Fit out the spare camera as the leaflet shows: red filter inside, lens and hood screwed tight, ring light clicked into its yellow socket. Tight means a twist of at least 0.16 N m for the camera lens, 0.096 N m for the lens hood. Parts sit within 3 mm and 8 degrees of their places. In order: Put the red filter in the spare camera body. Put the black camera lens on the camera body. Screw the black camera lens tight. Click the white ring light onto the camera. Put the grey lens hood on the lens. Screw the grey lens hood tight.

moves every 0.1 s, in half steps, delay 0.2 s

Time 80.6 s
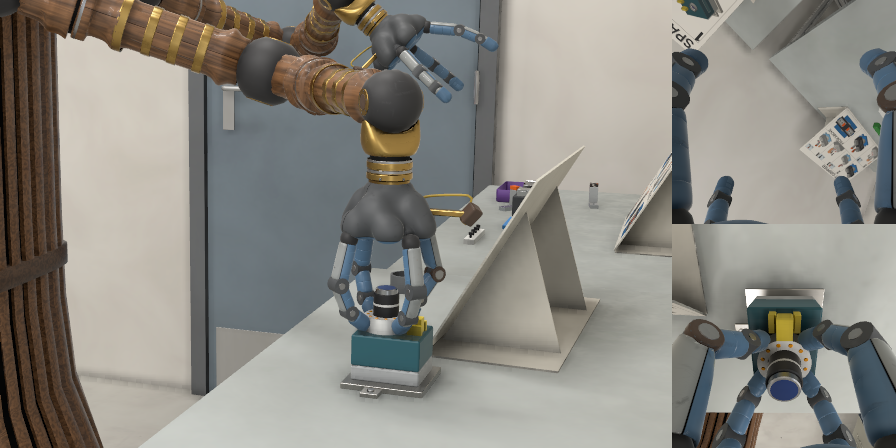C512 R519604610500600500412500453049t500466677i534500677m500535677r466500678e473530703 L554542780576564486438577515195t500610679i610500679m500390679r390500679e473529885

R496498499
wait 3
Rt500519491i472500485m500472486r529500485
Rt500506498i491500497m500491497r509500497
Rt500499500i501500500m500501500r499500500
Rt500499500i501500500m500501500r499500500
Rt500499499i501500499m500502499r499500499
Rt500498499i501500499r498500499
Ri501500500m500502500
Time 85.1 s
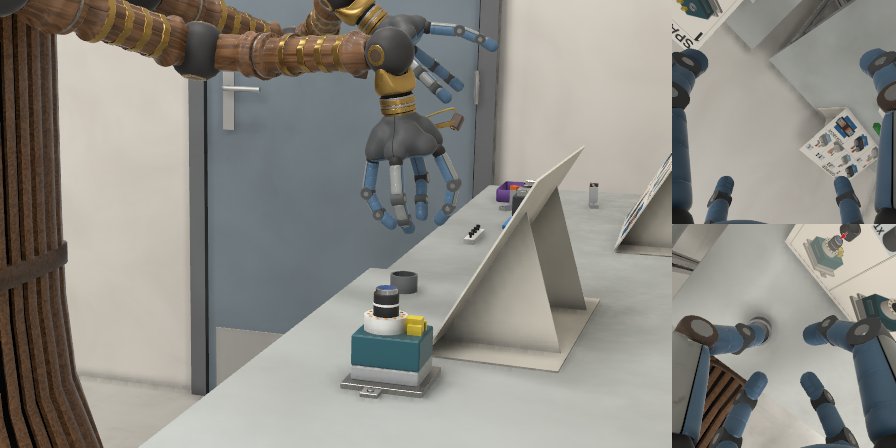C512 R535593722513599501470505405064t500458679i541500679m500542678r458500678e436525775 L554542780576564486438577514195t500610679i610500679m500390679r390500679e474529884

R494502509
hold
hold
hold
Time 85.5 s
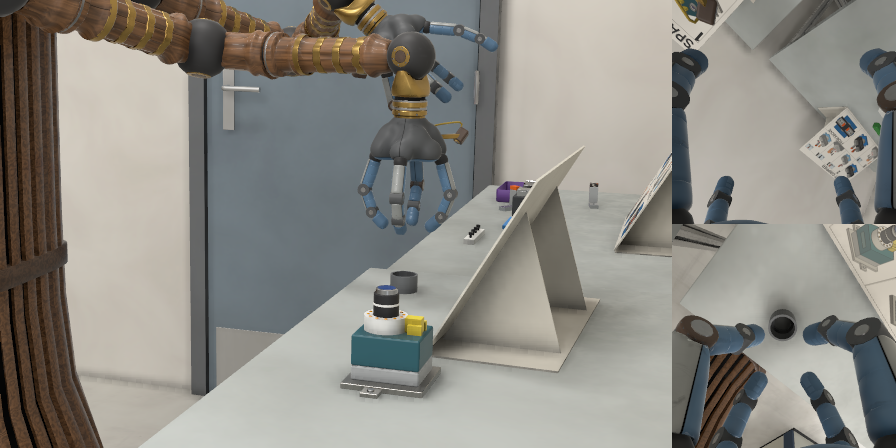C512 R532595729500600499472499404064t500458679i541500679m500542678r458500678e438524774 L554542780576564486438577514195t500610679i610500679m500390679r390500679e474529884

hold
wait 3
R498512498t500502500i498500500m500498500r502500500
R498530498t500505499i493500498m500494498r506500498
R498546498t500501500i498500500m500499500r501500500
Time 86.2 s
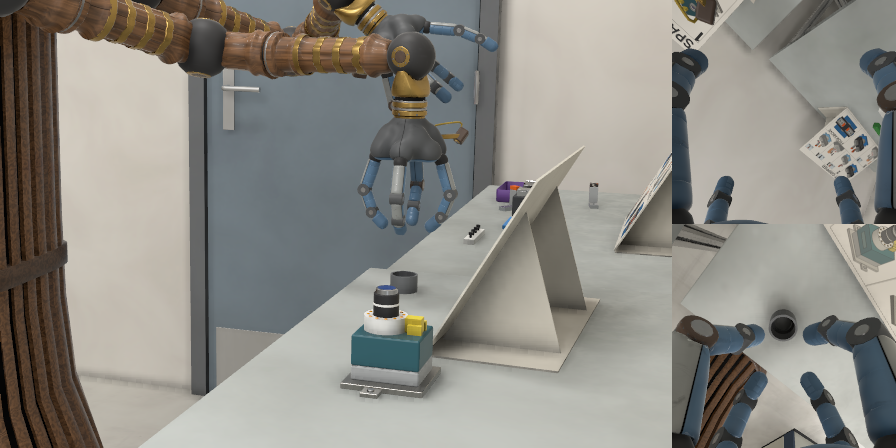C512 R532595729500600500472500404064t500458679i541500679m500542678r458500678e438524774 L554542780576564486438577514195t500610679i610500679m500390679r390500679e474529884

R496554501t500504499i494500498m500494499r506500499
R494554501t500499500i502500501m500502501r498500501
R496550499t500499501m500501501
R498542498t500498501r497500501
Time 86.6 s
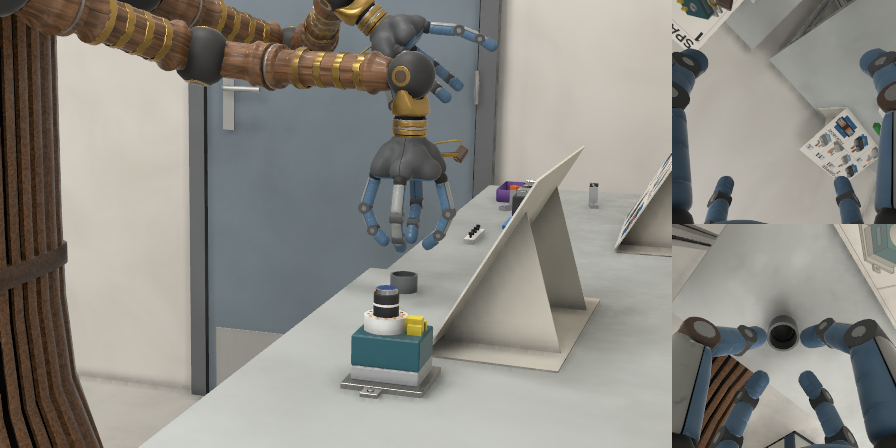C512 R532605729499600500472500404058t500461678i538500678m500538678r462500678e437528772 L554542780576564486438577514195t500610679i610500679m500390679r390500679e474529884

R498534498
R498532498
R498530498
R498520498
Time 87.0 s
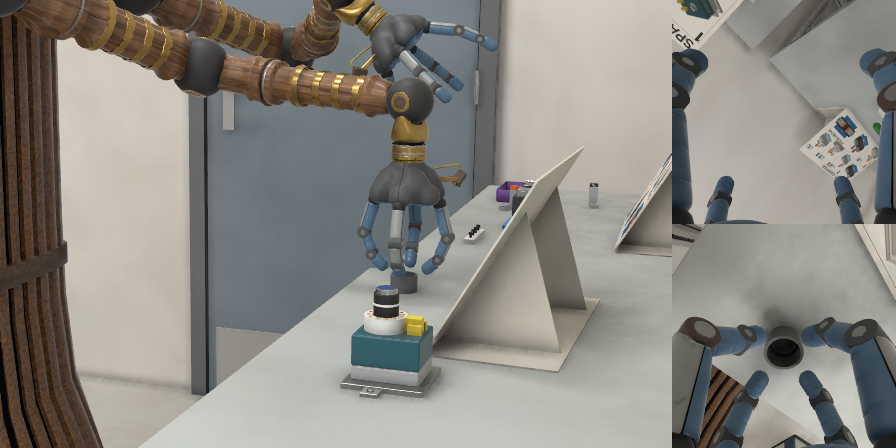C512 R532615729499600500472500404059t500460679i539500679m500539679r460500678e437533771 L554542780576564486438577514195t500610679i610500679m500390679r390500679e474529884

R498512498
hold
hold
hold
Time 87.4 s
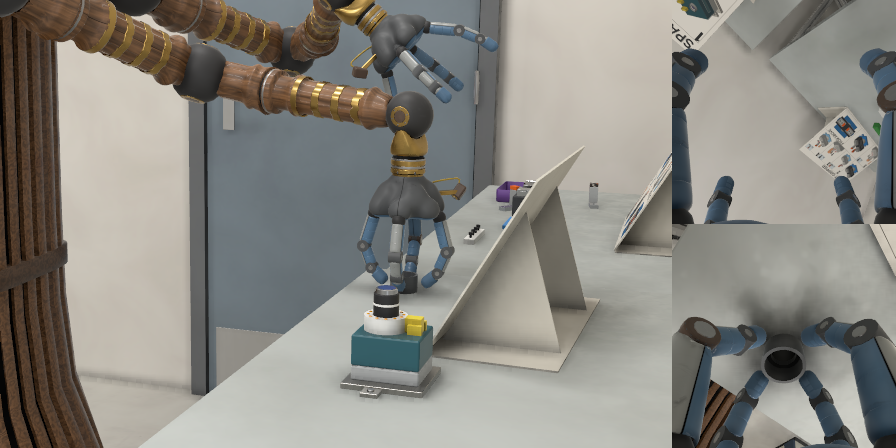C512 R532620729500600500472500404059t500460679i539500679m500539679r460500679e437535770 L554542780576564486438577514195t500610679i610500679m500390679r390500679e474529884

Rt500506500i495500500m500495500r505500500
Rt500511500i489500500m500489500r510500500
Rt500512500i488500500m500488500r511500500
Rt500502499i498500499m500498499r502500499
Rt500504498i495500497m500494497r506500497
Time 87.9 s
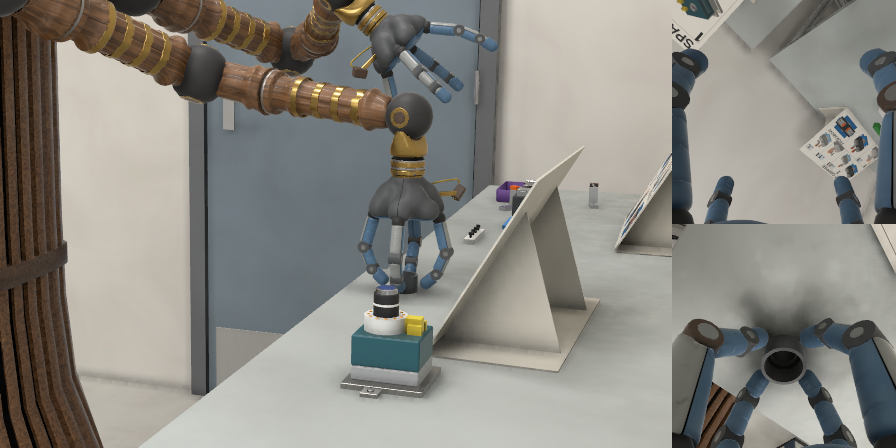C512 R532620729500600500472500404051t500465679i535500679m500536679r464500679e437535770 L554542780576564486438577514195t500610679i610500679m500390679r390500679e474529884

Rt500508495i490500494m500488493r512500494
Rt500510495i487500494m500486493r514500494
Rt500509496m500487494
hold
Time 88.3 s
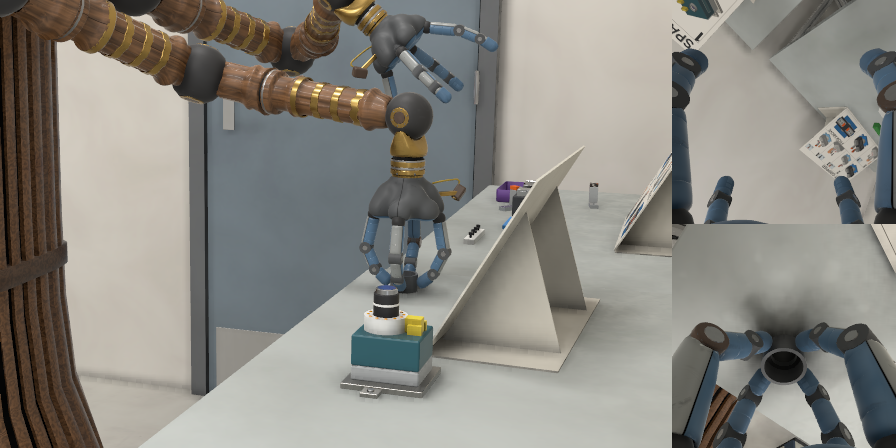C512 R532620729500600500472500404043t500469678i531500678m500532678r468500678e437535770 L554542780576564486438577514195t500610679i610500679m500390679r390500679e474529884

hold
R496476499
R497450496500500498500
R500428488502500491500
R501418473505502483500
